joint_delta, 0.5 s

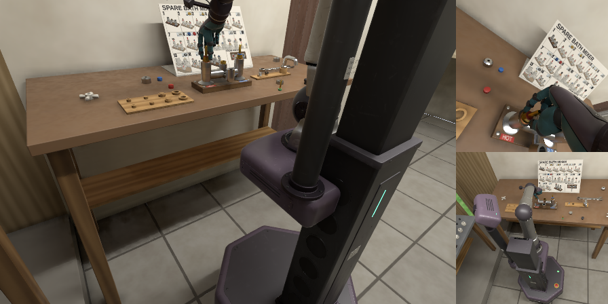R joints -5 3 4 105 -18 38 29, 522 50 961, 0 0 -100, 99 -16 0, 0, tips 4 38 123, 27 57 125, 7 45 70, -10 41 62, -22 41 56. Torso joints 511. Base. Camera -298 524 1151, 69 -50 -53, -56 -83 5

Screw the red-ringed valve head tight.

Rt512507498i493490496m500500499r500500500l500500500 B500500500
